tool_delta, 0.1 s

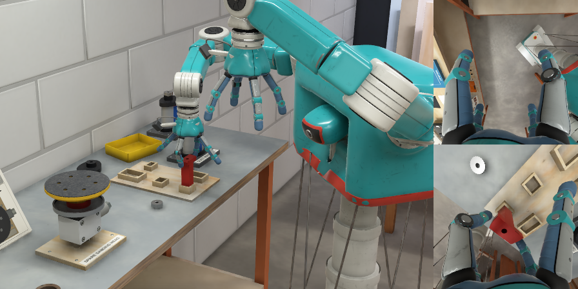R -73 694 1691, 0 100 0, 46 0 89, 60, tips 0 -39 123, 95 0 110, 0 35 123, -95 0 110. L 58 383 1165, 0 100 0, -28 0 96, 126, tips 0 73 123, 73 0 123, 0 -73 123, -73 0 123. Base. Camera 801, 0 36 93, 100 -1 0

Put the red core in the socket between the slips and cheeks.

R500500500500500500491t500505500i502500499m500495500r499500499 L500500500 B500500500
